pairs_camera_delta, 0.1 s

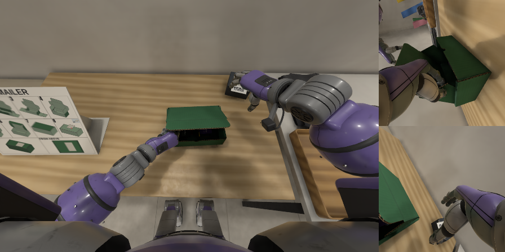R 177 -98 464, 5 15 99, -52 -84 16, 84, tips 15 -2 125, 21 97 126, 4 98 125, -12 97 122. L -84 8 554, -9 -59 80, -99 12 -2, 0, tips 15 -43 122, 22 -56 125, 6 -56 124, -10 -43 56. Base. Head 0 62. Camera 1386, 0 -47 -88

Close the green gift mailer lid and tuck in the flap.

R: position x=-30 y=-3 z=-13 rotation rx=-5.5 ry=-2.1 rz=+6.8 grip=-13 thumb thumb_x=+0 thumb_y=+7 thumb_z=+0 index index_x=+0 index_y=-9 index_z=+0 middle middle_x=+0 middle_y=-10 middle_z=+0 ring ring_x=+0 ring_y=-5 ring_z=+0 | L: position x=+0 y=+0 z=+0 thumb thumb_x=+3 thumb_y=-11 thumb_z=-4 index index_x=+0 index_y=+6 index_z=-2 middle middle_x=+0 middle_y=+3 middle_z=-1 ring ring_x=+0 ring_y=+0 ring_z=+0
